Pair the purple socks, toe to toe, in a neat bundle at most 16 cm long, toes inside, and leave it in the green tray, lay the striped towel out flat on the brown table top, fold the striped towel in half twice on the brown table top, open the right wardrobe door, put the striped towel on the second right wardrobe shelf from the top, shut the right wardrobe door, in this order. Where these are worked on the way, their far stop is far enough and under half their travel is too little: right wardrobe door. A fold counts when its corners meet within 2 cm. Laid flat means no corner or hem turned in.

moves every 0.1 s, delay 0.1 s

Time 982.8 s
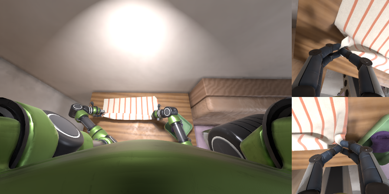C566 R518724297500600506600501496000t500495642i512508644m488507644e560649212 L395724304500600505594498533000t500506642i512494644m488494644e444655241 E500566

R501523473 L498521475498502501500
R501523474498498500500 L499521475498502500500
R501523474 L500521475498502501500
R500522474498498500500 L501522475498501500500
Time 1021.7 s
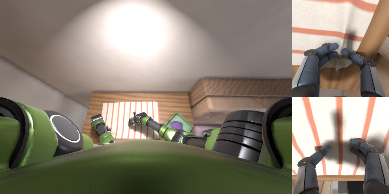C566 R469756290500600500600500508048t500466645i512532647m488532646e545655248 L401757270500600501502501400010t500513641i512486644m488486644e449654234 E500566

Lt500508502i500493502m500493502
Lt500506501i500495501m500495501
Lt500505501
R500500500 Li500496501
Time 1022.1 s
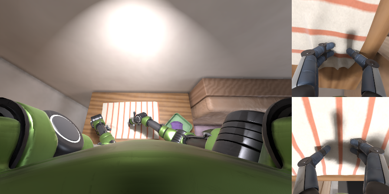C566 R469756290500600500600500508049t500466645i512533647m488532646e545655248 L401756271500600501502501400031t500524645i512477646m488477646e449654234 E500566

L501500499t500497501i500504501m500504501
L500498499i500504500m500505500
Ri500501500 L500495499t500496500i500505500m500505500
L500491499t500494500i500506500m500506500
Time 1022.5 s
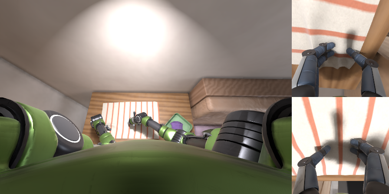C566 R469756290500600500600500508049t500466645i512533647m488532646e545655248 L401756271500600501502501400028t500523646i512478647m488479647e449654234 E500566

L500488500t500494500i500506500m500506500
Rt500501500i500500501 L502486500t500495500i500506500m500506500
L502485501t500494500i500506500m500506500
Ri500499500 L503485502t500494500i500506500m500506500
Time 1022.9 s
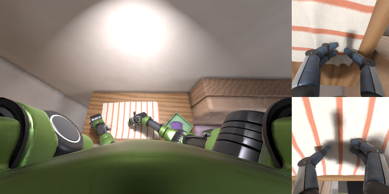C566 R469756290500600500600500508048t500467645i512533647m488532646e545655248 L401753271500600501502501400015t500517646i512485647m488485647e451654233 E500566

L504485502t500494500i500506500m500506500
L504485502t500494500i500506500m500506500
L504487501t500494500i500506500m500506500
L502491501t500494500i500505500m500505500
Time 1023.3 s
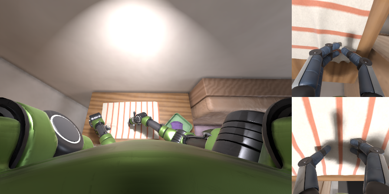C566 R469756290500600500600500508048t500467645i512532647m488532646e545655248 L402748271500600501502501400001t500510646i512491647m488492647e452653231 E500566

Lt500493497i500507497m500507497
Lt500484492i500513494m500513494
Lt500484492i500513494m500513494
Ri500499500 Lt500479487i500518491m500518491
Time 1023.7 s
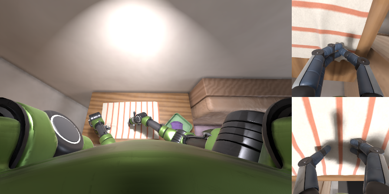C566 R469756290500600500600500508048t500467645i512532647m488532646e545655248 L403746272500600501502501400000t500503644i512497646m488497646e452653230 E500566

Lt500483489i500515492m500515492
Lt500487492i500511494m500512494
Lt500486492i500513494m500513494
Lt500483490i500514492m500515492
hold
Lt500485491i500513493m500513493
Lt500484491i500514493m500514493
Lm500514492
hold
Lt500485491i500513493m500513493
hold
Lt500484491m500513493
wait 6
Ri500498500
hold
hold
hold
hold
hold
Ri500500499 L499502500
L497505500t500488493i500510495m500510495
L495507500t500501499i500498499m500497499
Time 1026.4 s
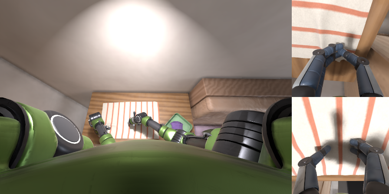C566 R469756290500600500600500508047t500467645i512531647m488532646e545655248 L403747272500600501502501400000t500502643i512499645m488499645e452653230 E500566

Ri500501500 L494508499t500506502i500495501m500494501
Rt500499501i500501501 L494508499500499500500t500516502i500486501m500486501
Rt500499501 L495508499t500518502i500480501m500478501
Rt500499500 Lt500522501i500480501m500479501
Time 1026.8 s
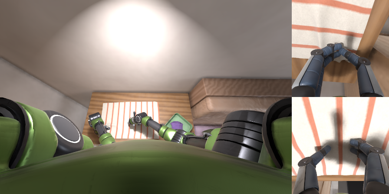C566 R469757290500600500600500508047t500467645i512532646m488532646e545655248 L401749272500600501502501400000t500508644i512493646m488493646e451653232 E500566

L498503499i500485500
L499501500
Lt500503500i500496500
hold
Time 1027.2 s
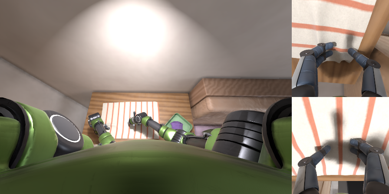C566 R469756290500600500600500508048t500467646i512532647m488532646e545655248 L400751272500600501503501400038t500528645i512474646m488473647e450654233 E500566

hold
L492499498499504500500t500502500i500498500m500498500
Ri500501500 L482499496499507500500t500503500i500497500m500497500
L473499495499510500500i500497500
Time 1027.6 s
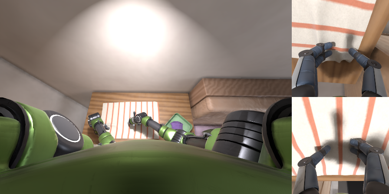C566 R469756290500600500600500508048t500466645i512532647m488532646e545655248 L399751272500600500501500400041t500530645i512472647m488472647e450654233 E500566

L470499495500510500500
L474500496500509500500
L481501498500507501500
L487503498500506501500
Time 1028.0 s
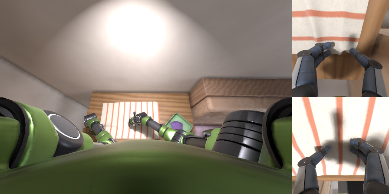C566 R469757290500600500600500508048t500466645i512532646m488532646e545655248 L390751271501600500491500400045t500532645i512469647m488470647e448654237 E500566

L490504499500505501500
L493503499500504500500
hold
L499500499
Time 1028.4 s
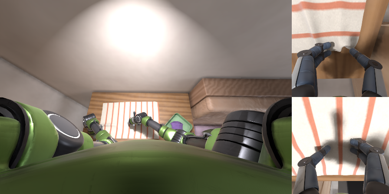C566 R469757290500600500600500508048t500466645i512532646m488532646e545655248 L387752270500600500486500401045t500532645i512469647m488469647e447654239 E500566

hold
hold
L501503498501500501500
L500507498502500501500
L500510497503500500500
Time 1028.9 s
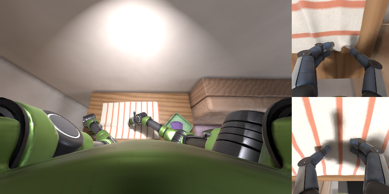C566 R469757290500600500600500508048t500466645i512532646m488532646e545655248 L387752270500600500485500401045t500532645i512469647m488469647e446654239 E500566

L499510498503500500500
L500507498
hold
hold
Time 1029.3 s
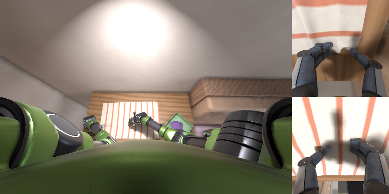C566 R469757290500600500600500508048t500466645i512532646m488532646e545655248 L386755270500600503485503401045t500532645i512469647m488469647e446654239 E500566

hold
L501500499
L501501499
hold
L500502499
hold
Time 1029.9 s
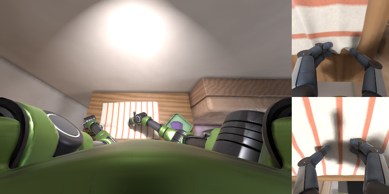C566 R469757290500600500600500508048t500466645i512532646m488532646e545655248 L386756270500600503485503401045t500532645i512469647m488469647e446655239 E500566

Ri500501501 L500502500
L501502500
hold
Lt500502500i500498500m500498500
L500501499m500497500
Ri500502500 L500501498t500504501i500497500m500495500
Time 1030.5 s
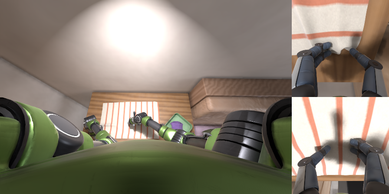C566 R469756290500600500600500508048t500466645i512532647m488532646e545655248 L386756270500600503485503401046t500532645i512468647m488469647e446655240 E500566

L500501497t500505501m500495500
L500501496t500507501i500496500m500494500
Lt500508501i500497500m500496500
L501501496t500509500i500497500
L501501496t500509500i500497500
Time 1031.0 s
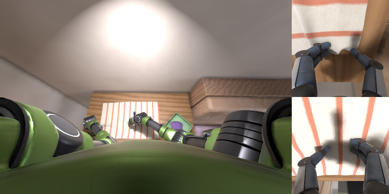C566 R469756290500600500600500508048t500466645i512532647m488532646e545655248 L386756269500600503485503401053t500535645i512465647m488463647e446655240 E500566

L501502495t500510500i500496500m500498500
L500501495t500508500
Lt500508500i500496500m500497500
L501501496
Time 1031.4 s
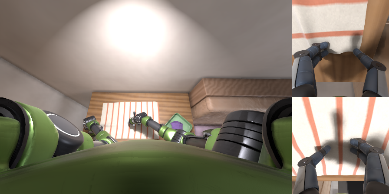C566 R469756290500600500600500508048t500466645i512532647m488532646e545655248 L386756268500600503485503401064t500543645i512462646m488462647e446654240 E500566

L501501496
Ri500501500 Lt500502500m500498500
Li500501500m500501500
L501501498t500495500i500504500m500504500
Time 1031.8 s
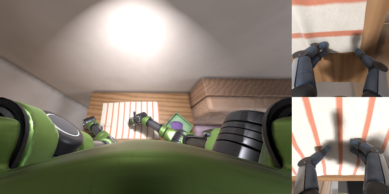C566 R469756290500600500600500508048t500466645i512532647m488532646e545655248 L386756267500600503485503401069t500546645i512459646m488460647e447654239 E500566

Lt500491500i500507500m500507500
Lt500489499i500508499m500508499
Lt500491500
Lt500494500i500504500m500505500
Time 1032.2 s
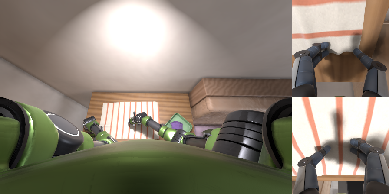C566 R469757290500600500600500508048t500466645i512532647m488532646e545655248 L386756267500600503485503401058t500540645i512465646m488465646e447654239 E500566

Li500503500
Lm500503500
hold
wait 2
Lt500499501m500500501
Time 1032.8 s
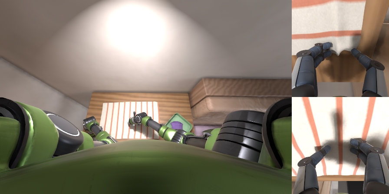C566 R469757290500600500600500508048t500466645i512532647m488532646e545655248 L386756267500600503485503401049t500536645i512469646m488470646e447654239 E500566

Li500500501
hold
Lt500499500
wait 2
L501501499502502500500
L503501498504508499500t500498500m500499500
L505500497507515498500i500499500m500498500
L506500497508520497500t500497501
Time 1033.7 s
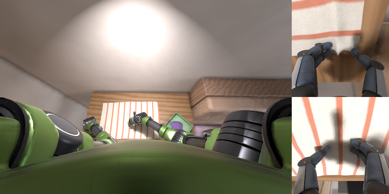C566 R469757290500600500600500508048t500466645i512532647m488532646e545655248 L386756267500600504481504402049t500536645i512469647m488470647e447654239 E500566

L506501497508519497500m500498500
L504502497506514498500
Ri500501500 L502502497t500497500
Ri500500501 L500503497
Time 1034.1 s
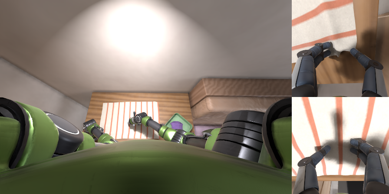C566 R469757291500600500600500508048t500466645i512532647m488532646e545655249 L387756266504599510464511407048t500534646i512468647m488468647e452654237 E500566

Ri500500501 L499503497
Ri500499500 L499502496
L499502496
Ri500500499 L498502496
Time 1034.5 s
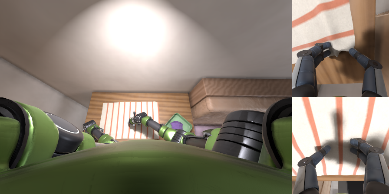C566 R469756290500600500600500508048t500466645i512532647m488532646e545655248 L387756265505599511462512408045t500530645i512468647m488468647e453654236 E500566

L498502496t500503501
L498502496t500505501
L498502496
R500499499 Lt500507502
